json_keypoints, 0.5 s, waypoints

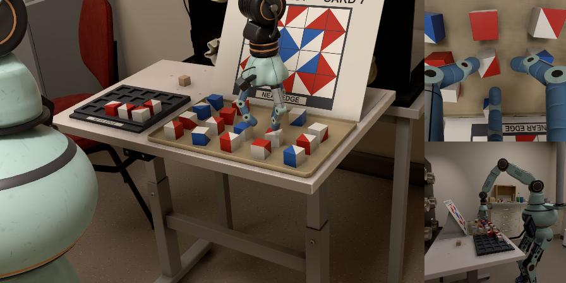R 444 -221 785, 0 1 -100, 53 85 1, 45, tips 0 -30 147, 27 15 147, -27 15 147. Base. Camera -538 -780 1312, 72 52 -45, 55 -83 -9
{"arm": {"points": [444.2, -222.0, 905.1, 427.2, -248.8, 784.9, 461.8, -193.9, 785.3], "thumb": [0.0, -30.5, 146.7], "index": [26.5, 14.9, 146.7], "middle": [-26.6, 15.0, 146.7]}, "base": [0.0, 0.0, 0.000]}

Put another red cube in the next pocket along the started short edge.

{"arm": {"points": [445.3, -234.5, 898.9, 428.5, -263.1, 779.1, 462.5, -207.7, 778.8], "thumb": [0.0, -29.7, 146.7], "index": [27.0, 15.4, 146.6], "middle": [-26.7, 15.0, 146.6]}, "base": [-0.2, 0.1, 0.000]}
